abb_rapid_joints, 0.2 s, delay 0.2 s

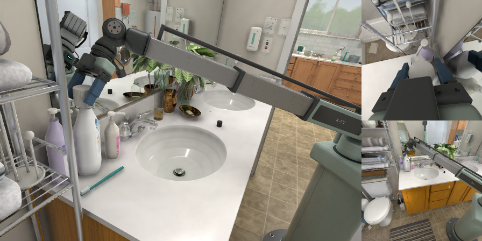R joints 11 105 294 294 32 -81 -52, 1181 -113 246, 47 44 -77, 68 -74 0, 67. Camera 1122 523 480, -33 -84 -43, -94 32 11
MoveAbsJ [11.5,105.4,293.9,293.9,32.0,-80.9,-52.2], vmax, fine, tool0;
g_MoveTo 67.3;

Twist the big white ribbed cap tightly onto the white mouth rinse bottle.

MoveAbsJ [11.9,105.2,298.2,298.2,34.2,-83.5,-56.8], vmax, fine, tool0;
g_MoveTo 20.4;
